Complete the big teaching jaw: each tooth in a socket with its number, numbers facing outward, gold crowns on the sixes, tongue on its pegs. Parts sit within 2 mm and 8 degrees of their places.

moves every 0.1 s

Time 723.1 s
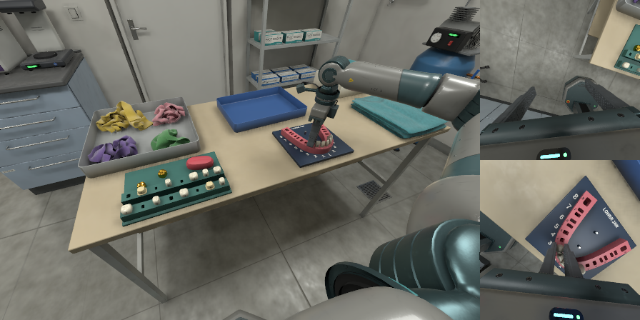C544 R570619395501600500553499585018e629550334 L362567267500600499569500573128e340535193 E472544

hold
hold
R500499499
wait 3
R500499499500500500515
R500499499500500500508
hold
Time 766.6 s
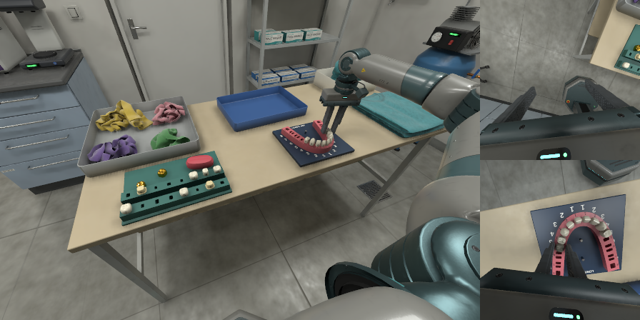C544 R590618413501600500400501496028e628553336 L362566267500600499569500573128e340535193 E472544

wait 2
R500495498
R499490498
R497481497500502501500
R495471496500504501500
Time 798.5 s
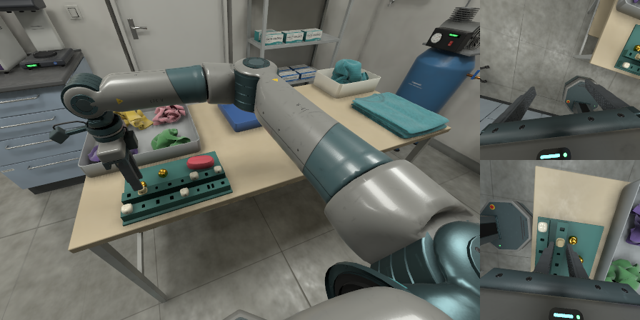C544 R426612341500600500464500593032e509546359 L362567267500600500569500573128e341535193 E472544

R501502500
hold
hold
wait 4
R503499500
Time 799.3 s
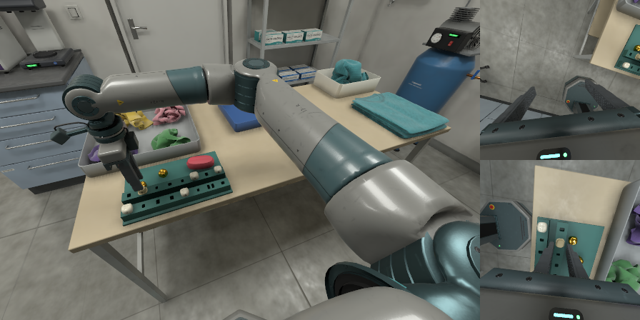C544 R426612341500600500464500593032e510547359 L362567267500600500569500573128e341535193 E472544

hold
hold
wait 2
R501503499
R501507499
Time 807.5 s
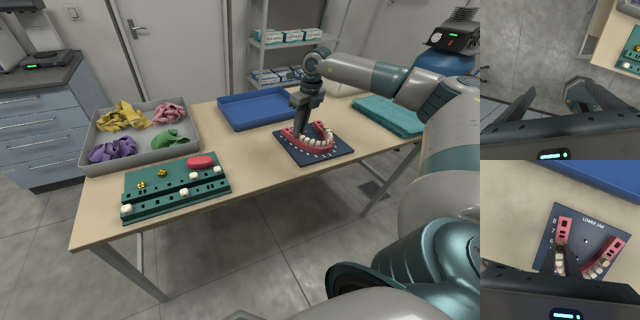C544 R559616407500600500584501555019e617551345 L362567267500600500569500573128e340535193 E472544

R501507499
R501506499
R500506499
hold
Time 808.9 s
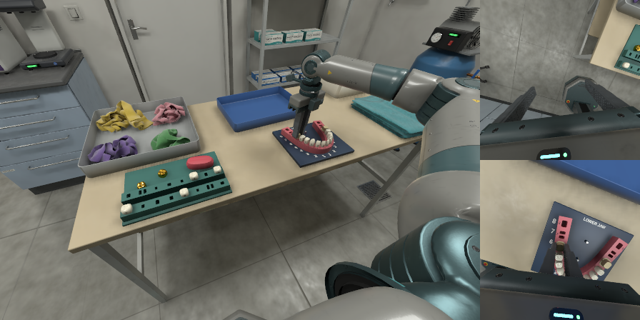C544 R559618407500600500584501555019e617552345 L362567267500600500569500573128e340535193 E472544

R500500499500500500508
R500499499
hold
R500495499
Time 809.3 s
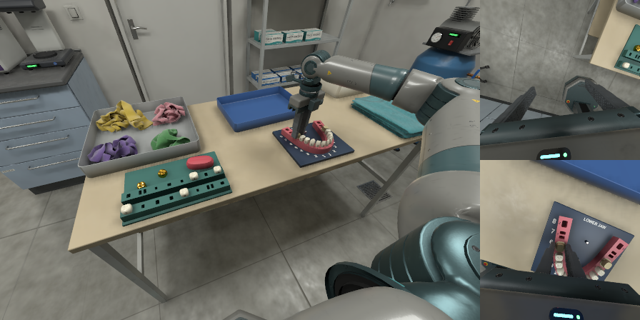C544 R559618407500600500584501555027e617552345 L362567267500600499569500573128e340535193 E472544

R500488499
R498480499500499500500
R495472496500496500500
R486470491500493500500
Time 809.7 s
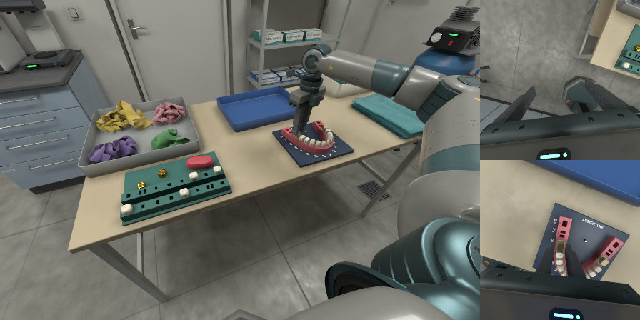C544 R558613407499600500583501556027e617551345 L362567267500600499569500573128e340535193 E472544

R473475482500490500500
R458483474500487500508
R448491466500485499500
R441496461500484500500e476495516
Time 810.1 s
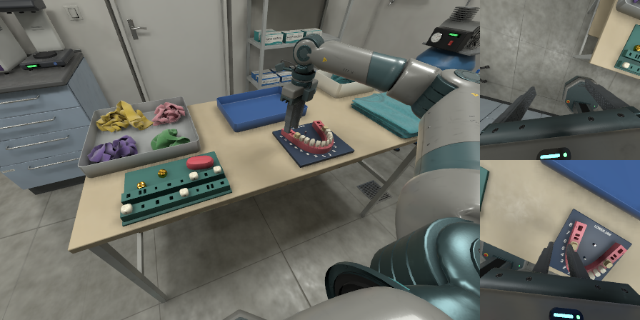C544 R546606400500600500575500566035e613549348 L362567267500600499569500573128e340535193 E472544

R439497460500483500500e472495518
R439497460500483500500e468493519
R438498460499482500500
R439499459499483500500
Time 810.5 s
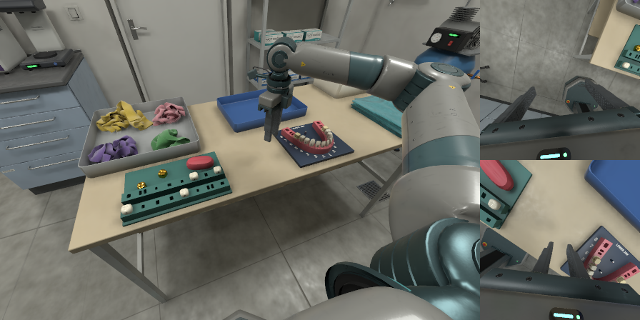C544 R526606387501600500560499580035e604547354 L362567267500600499569500573128e340535193 E472544

R439499459499483501500
R440498459500483501500
R438497460500483501500
R438497462500483501500e442495519
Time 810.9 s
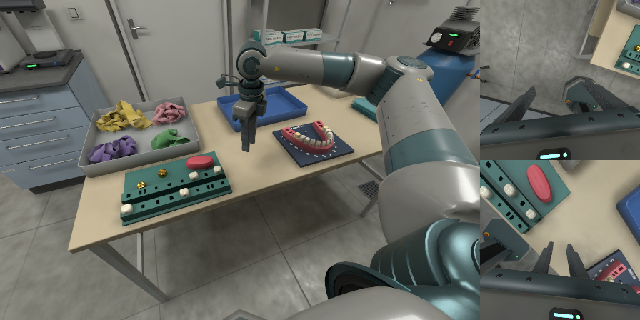C544 R505605374500600501543499590035e589546361 L362567267500600499569500573128e340535193 E472544

R438498463499483500500e440495517
R440499463499483500500e441495514
R442500462500483501500e441498511
R442499463500483501500e439497508
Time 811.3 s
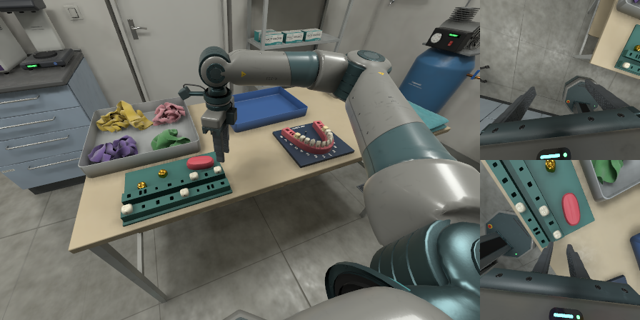C544 R487605364501600500527500596035e569544366 L362568267500600499569500573128e340535193 E472544

R441499463500482501500e434498505
R439500464500482501500e432499502
R437501462500483501500e428499498
R436502460500483501500
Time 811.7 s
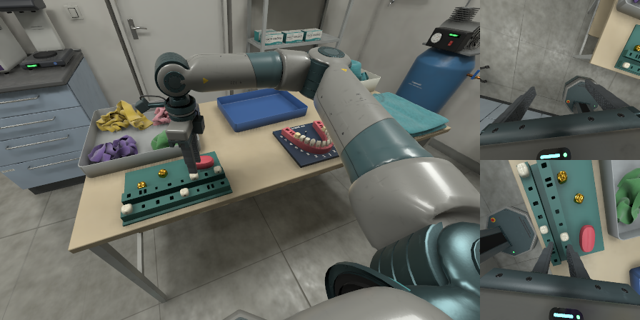C544 R464605350500600500504500600035e547543367 L362567267500600499569500573128e341535193 E472544

R437500459500483500500
R438498460500483501500
R439497462500483501500
R441499463500483501500
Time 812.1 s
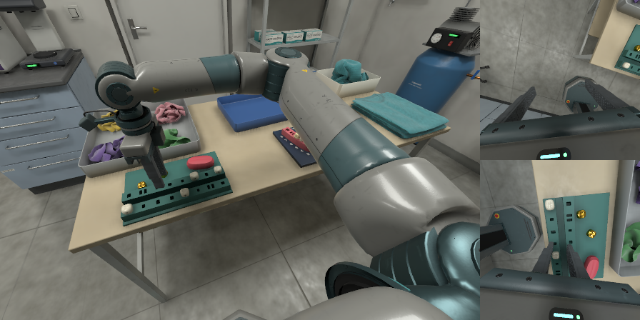C544 R443605337501600500485500599035e523543363 L362567267500600500569500573128e341535193 E472544

R443502465500484501500
R450506469500486501500
R461510476500489501500
R475512484500492501500
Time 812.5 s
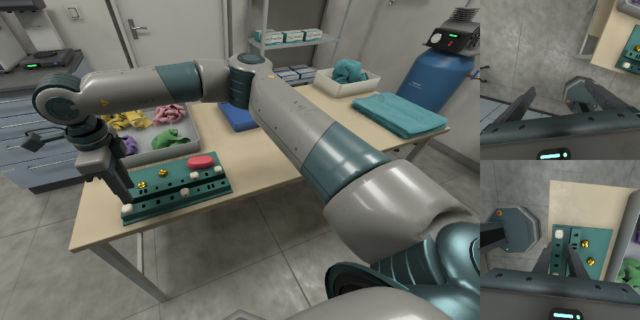C544 R425607327501600500468500595035e505544356 L362567267500600500569500573128e341535193 E472544

R487511491
R495509496
R499507499
R500505499
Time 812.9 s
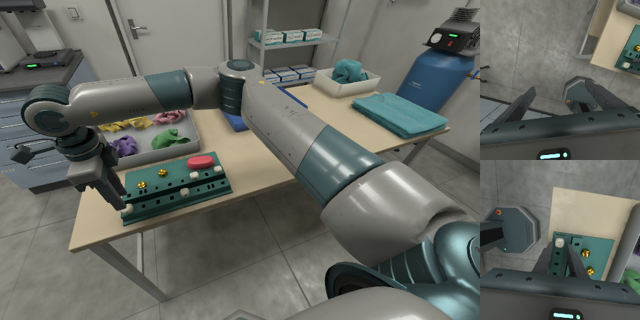C544 R422611325500600500465500593035e501546355 L363567267500600500569500573128e341535193 E472544

R501504499
hold
hold
R502500500
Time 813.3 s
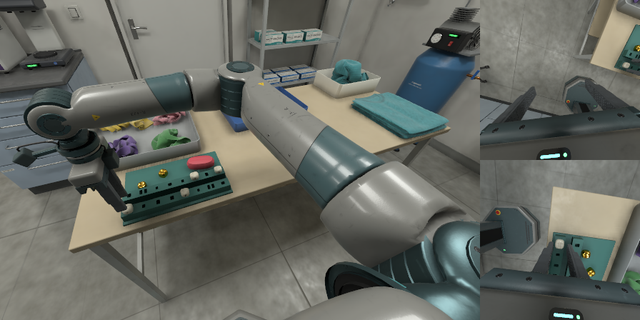C544 R421612325500600500465500594035e501547355 L362567267500600500569500573128e341535193 E472544

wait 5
R502499500
hold
hold
hold
R503503500
R503509500
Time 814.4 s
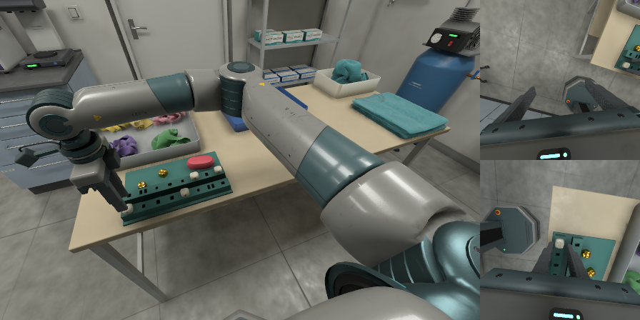C544 R422612325500600500465500594035e501547355 L362567267500600500569500573128e341535193 E472544

R503516499
R501521499
R501519499
R501514499
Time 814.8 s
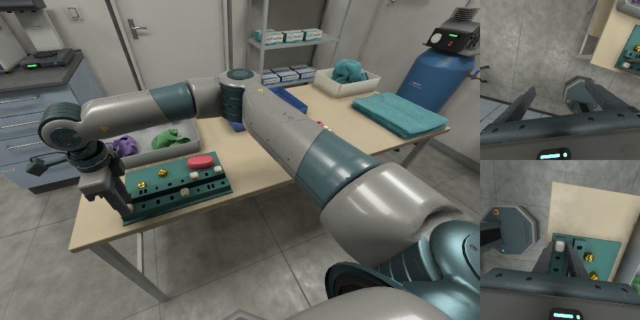C544 R422619325500600500465500594035e502551355 L362567267500600500569500573128e341535193 E472544

hold
hold
hold
R501499499500499500465
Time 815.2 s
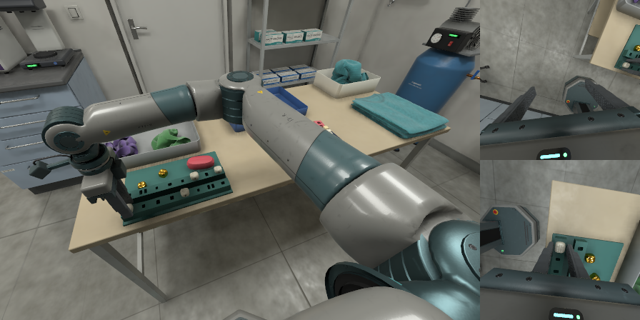C544 R422620325500600500465500594035e502552355 L362567267500600500569500573128e341535193 E472544

hold
hold
hold
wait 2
R501492500
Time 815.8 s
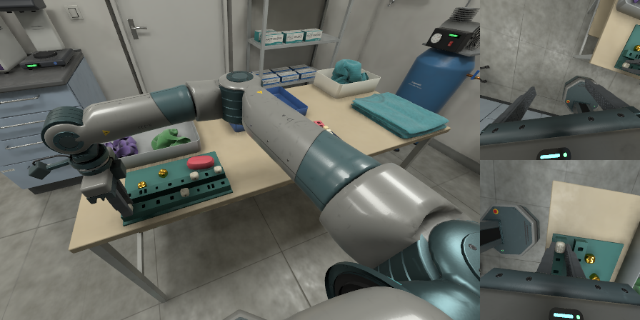C544 R422620325500600500464500593025e501552355 L362567267500600500569500573128e341535193 E472544

R502483500
R502468501500499500500
R504458501500497500500
R511455505500494500500
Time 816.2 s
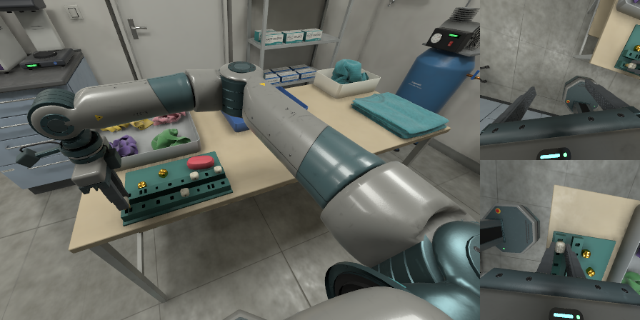C544 R422610325500600500462500592025e502547355 L363567267500600500569500573128e341535193 E472544

R521458510500492500500
R536468519500490500500
R549477527500488500500
R558486533500487500500
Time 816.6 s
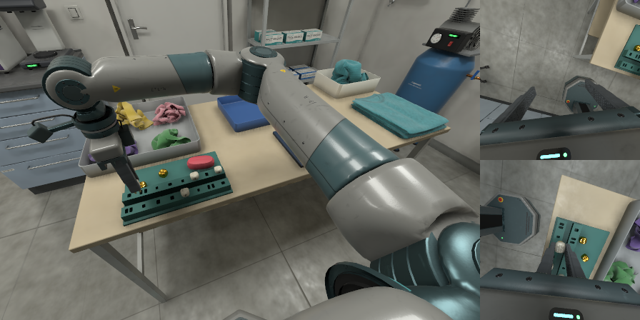C544 R434600332499600501451499587025e512541359 L363567267500600500569500573128e341535193 E472544

R562491534500487499500
R563496533500487499500e563501517
R562498533500487499500
R560500534500487499500
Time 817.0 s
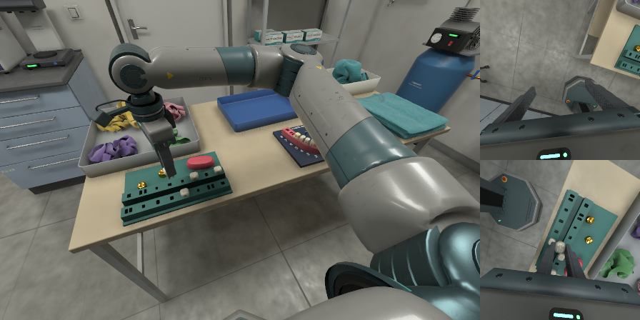C544 R454599343499600501438499579025e533541365 L362567267500600500569500573128e341535193 E472544

R559501535500487499500
R560500536500487499500
R562499537500487499500
R564499538500486499500
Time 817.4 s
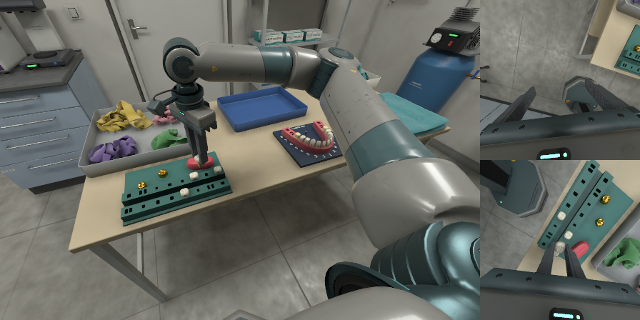C544 R474599355500600500427500568025e555544367 L362567267500600500569500573128e341535192 E472544

R564500538500486499500
R564500537500487500500e562506491
R564500536500487500500e560505488
R563499536500487500500e556505486
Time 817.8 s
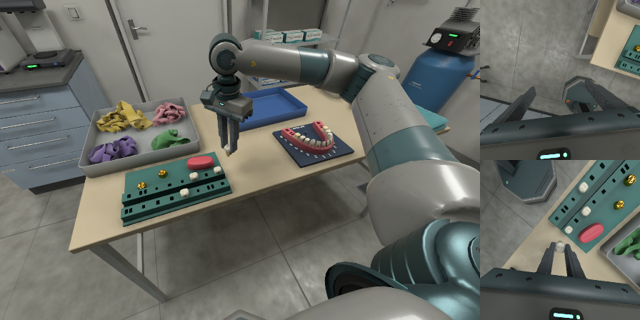C544 R495600368500600500417500556025e576546365 L362568267500600500569500573128e340535192 E472544

R562499537500487499500e553503484
R561498537500487499500
R561497536501487499500
R560497535501486500500
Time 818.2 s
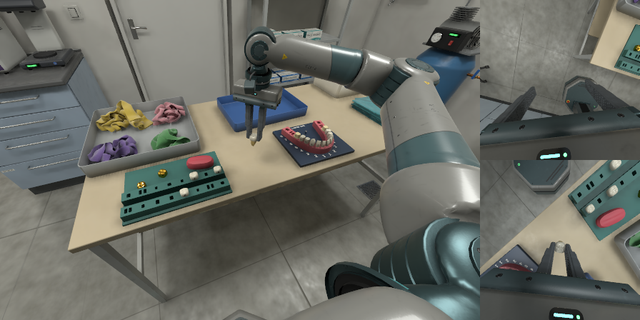C544 R515599380500600500410500543025e594547359 L362567267500600500569500573128e340535193 E472544

R560498535501486500500
R561500536500487500500
R562501538500487499500
R562502538501487499500
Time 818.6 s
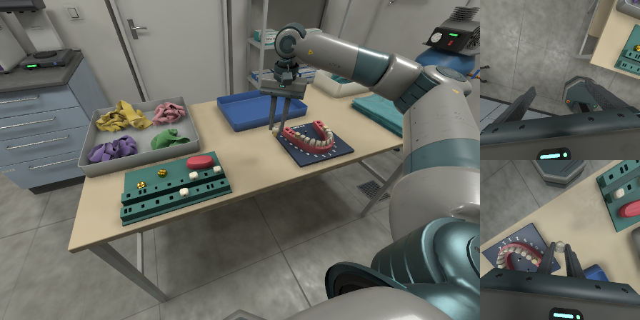C544 R535599393500600499404500528025e607549352 L362567267500600500569500573128e340535193 E472544

R562501537501487499500e525502484
R562500536501487499500e522499485
R562499535501486500500
R562499535501486500500
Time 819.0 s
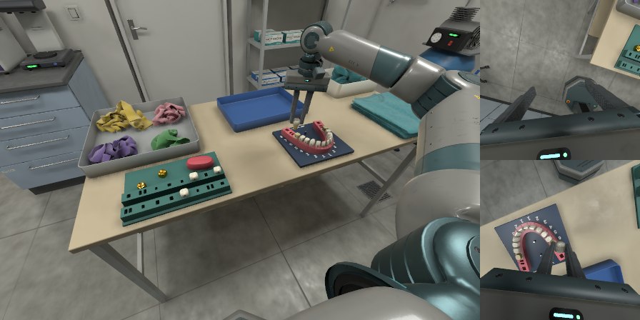C544 R552600403500600500401500515025e615550347 L362567267500600500569500573128e340535193 E472544

R562499536501486499500
R561499537501487499500
R560499537501487499500
R556502536501487499500
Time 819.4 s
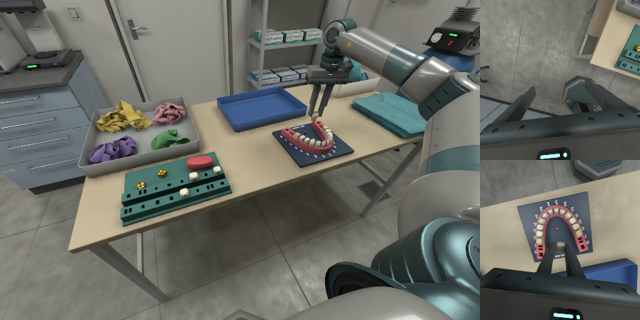C544 R575600417499600500400499497025e617550345 L362567267500600500569500573128e340535192 E472544

R550505532501488499500
R539512526501490499500
R527516518501492499500
R515517510
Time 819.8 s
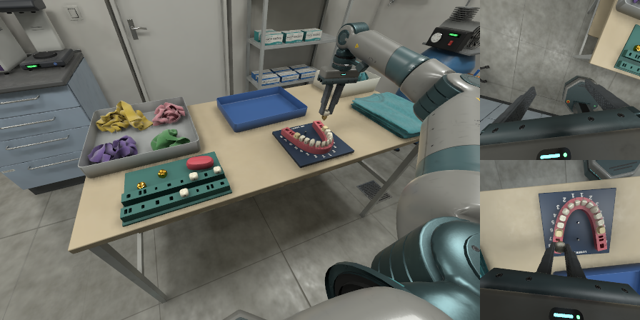C544 R588604425500600500401499486025e616551346 L362567267500600500569500573128e340535192 E472544

R506515504
R502513500
R500511499
R500509499
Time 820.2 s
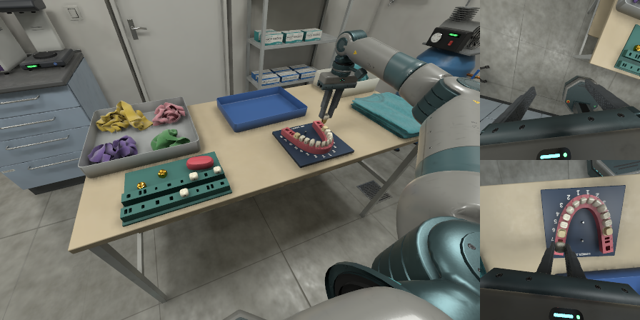C544 R589609426500600500401500485025e616552346 L362567267500600500569500573128e340535192 E472544

R500507499
R500505499
R500503499
hold
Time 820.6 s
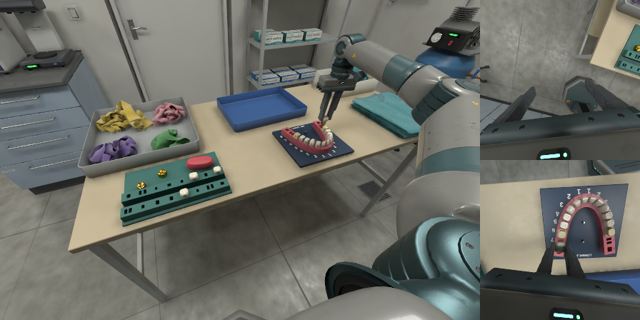C544 R589611426500600500401500485025e616553346 L362567267500600499569500573128e340535192 E472544

R500500499
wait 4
R499498498
hold
R499498498
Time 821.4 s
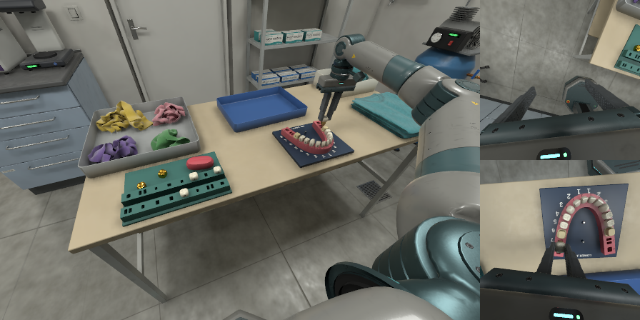C544 R589611426500600500401500485025e616553346 L362567267500600499569500573128e340535192 E472544

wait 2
R500500500
R500501501
R499503501
R499504500
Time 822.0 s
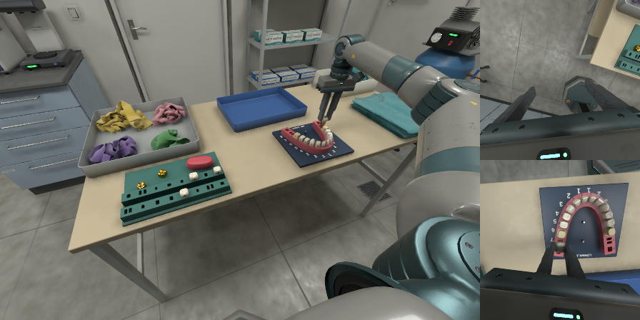C544 R589611427500600500401500485025e616553346 L362567267500600499569500573128e340535192 E472544

R500505500
R500505499
R500505499
R500506499
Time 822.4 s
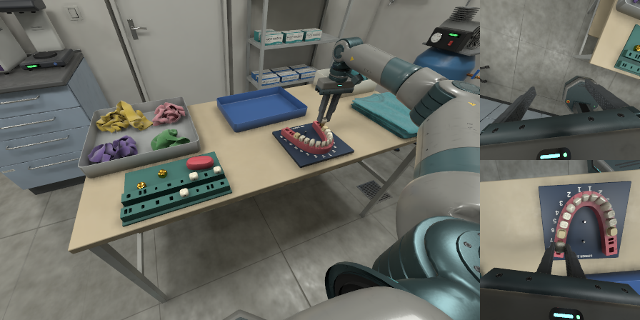C544 R589613427500600500401500485025e616554346 L362567267500600499569500573128e340535192 E472544

R500506499
R500506499
R500505498
R501505498
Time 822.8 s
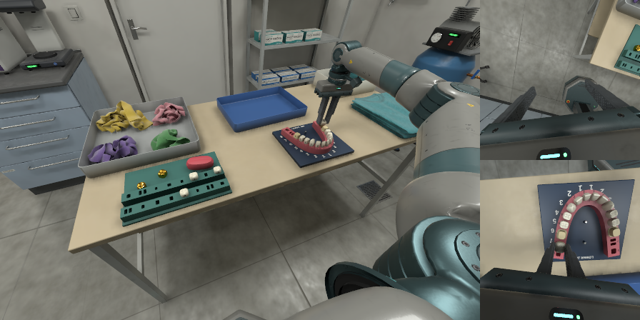C544 R589616427500600500401500485025e616555346 L362567267500600499569500573128e340535192 E472544

R500505498
R500506498
R500506498
hold
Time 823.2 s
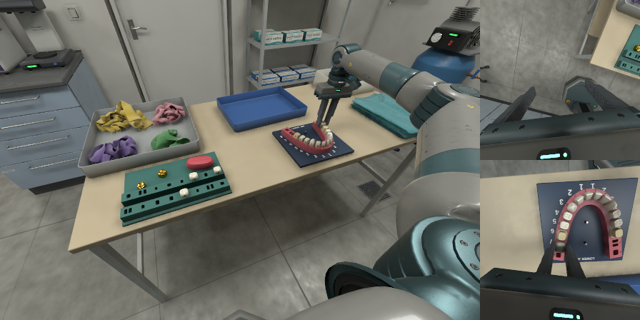C544 R589618427500600501401500485025e616556346 L362567267500600499569500573128e340535192 E472544

hold
hold
hold
R500499498500500500514
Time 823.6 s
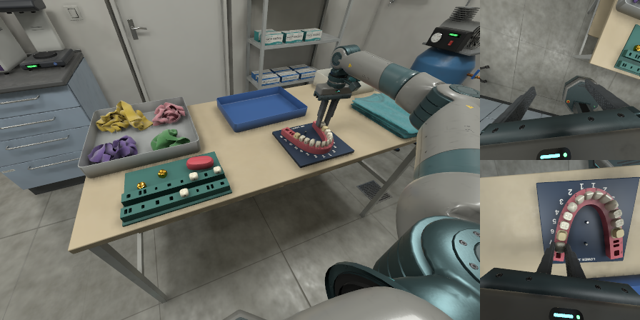C544 R589619427500600501401500485026e616556346 L362567267500600499569500573128e340535192 E472544

R500499498500500500507
hold
hold
R500497499
R500491499
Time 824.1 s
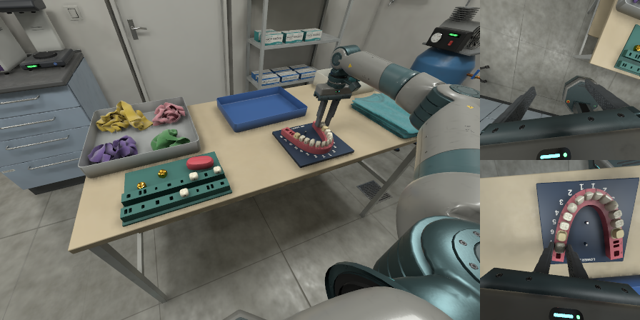C544 R589619427500600500401500485032e616556346 L362567267500600500569500573128e340535192 E472544

R500483499
R497473497500503500500e497488502 Le500500502
R491468494500506500500
R476470486500510500500
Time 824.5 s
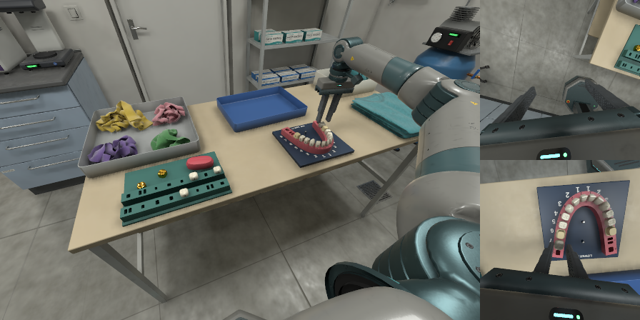C544 R588611426500600500401500487032e616553346 L362567267500600499569500573128e340535192 E472544

R463478478500513500503
R451486471500516500500
R446493467500518500500
R441497464499518501500
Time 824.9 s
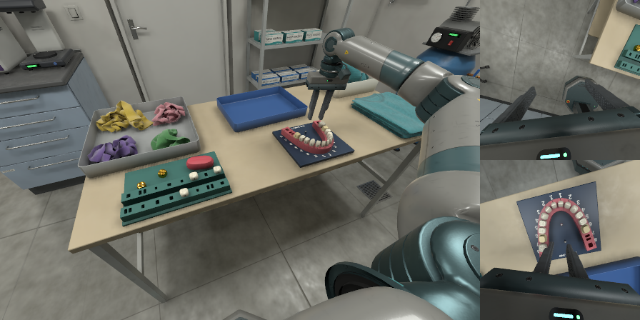C544 R576606420501600501400501502032e617551345 L362567267500600499569500573128e340535193 E472544

R439499463499518501500
R436500463499518501500
R436501463499519501500e483499512
R437501464499519501500
